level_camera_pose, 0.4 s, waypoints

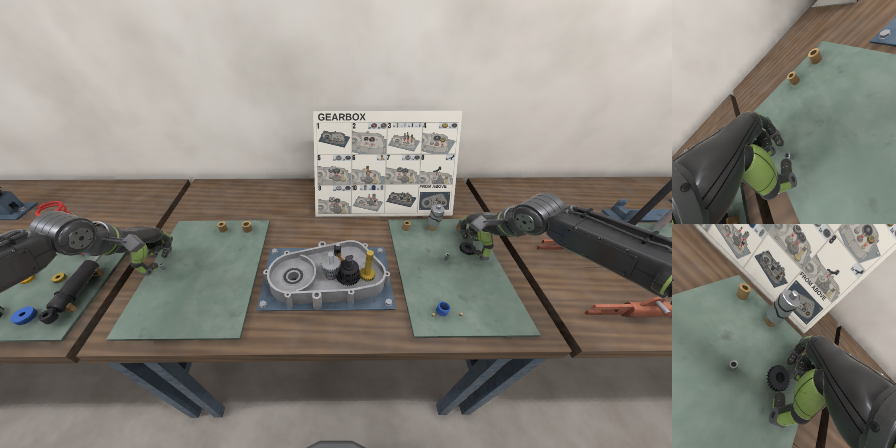R 355 533 479, 1 100 -3, -15 4 99, 29, tips 15 16 107, 16 77 107, 6 43 74, -10 40 66, -21 39 59. L -430 523 416, -1 100 -4, -17 -4 -99, 11, tips 17 -29 106, 17 -65 107, 6 -44 74, -10 -40 66, -22 -39 60. Base. Head 0 43. Camera 542, 0 68 73, 100 0 0
R589633370501600497485504599029t500500500i500500500m500500500r500500500l500500500 L392631354499600496483496401011t500500500i500500500m500500500r500500500l500500500 B500500500 E500500

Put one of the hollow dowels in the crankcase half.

R588636370501600497485504599030 L392635354500600496483496401011i499500500m500500499 E501500
